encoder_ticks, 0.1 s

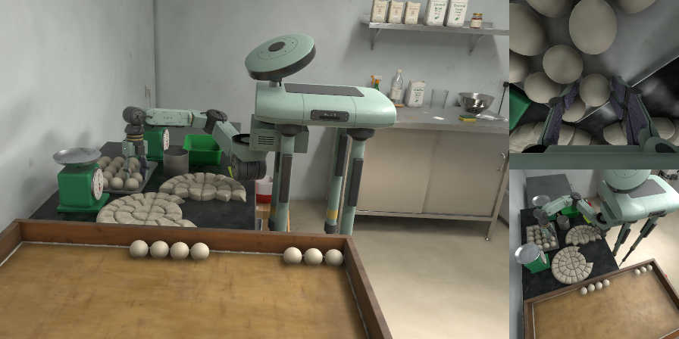R joints 69 100 -77 107 -70 95 86, 672 -84 29, -2 12 -99, -70 -71 -8, 58. Torso joints 618. Base. Camera 216 1521 717, -1 -93 -36, -100 -1 6
2835,3188,1171,3268,1249,3131,3022,58,618,0,0,2048

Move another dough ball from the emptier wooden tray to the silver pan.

2835,3195,1179,3263,1257,3137,3021,58,618,0,0,2048
